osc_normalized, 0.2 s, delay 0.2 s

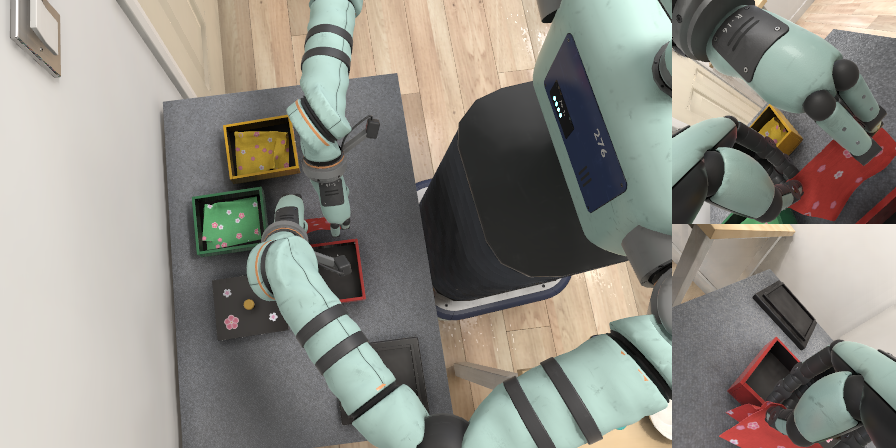R 406 -21 89, 0 0 -100, 11 99 0, 0, tips 12 37 102, 18 46 104, 4 48 104. L 475 -23 95, 0 0 -100, 10 99 0, 0, tips 14 -37 102, 18 -48 104, 4 -46 104. Base. Camera 440 169 918, -3 -21 -98, -97 23 -2

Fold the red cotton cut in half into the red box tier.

[0.005, 0.029, -0.045, 0.000, 0.000, 0.000, 1.00, 0.000, 0.000, 0.000, 0.000, 0.000, 0.000, 0.000, 0.000, 0.000, 0.006, 0.029, -0.045, 0.000, 0.000, 0.000, 1.00, 0.000, 0.000, 0.000, 0.000, 0.000, 0.000, 0.000, 0.000, 0.000, 0.000, 0.000, 0.000]
